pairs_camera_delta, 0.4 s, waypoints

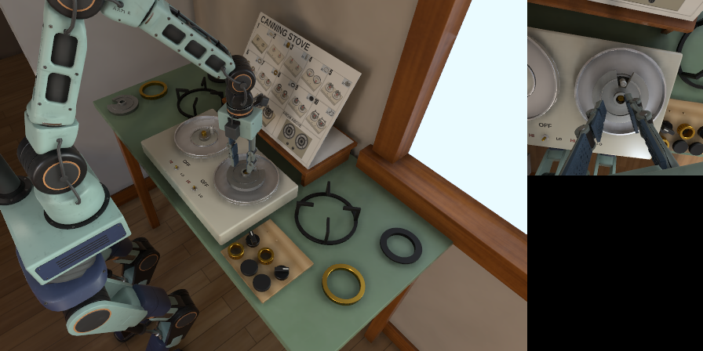R -59 -38 1057, -1 67 75, 89 35 -30, 37. Base. Camera 895, 1 -66 -75

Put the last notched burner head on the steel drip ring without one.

position x=-113 y=-74 z=+65 rotation rx=+0.3 ry=-18.4 rz=-20.6 | base forward=+0 left=+0 turn_left=+0.0
